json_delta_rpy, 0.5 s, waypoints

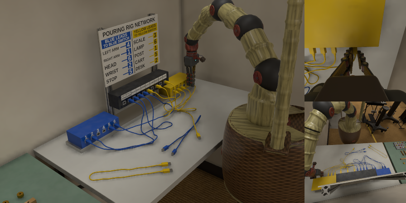R 537 -553 62, 0 0 -100, -25 -97 0, 14. Base. Camera -66 1212 864, 40 -80 -44, -90 -42 -6

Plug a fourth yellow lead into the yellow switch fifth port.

{"arm": {"position": {"x": 13.1, "y": -3.7, "z": 0.4}, "rotation": {"roll": -0.8, "pitch": -1.1, "yaw": 0.0}, "grip": 0.06}, "base": {"forward": 0.1, "left": 0.0, "turn_left": 0.0}}
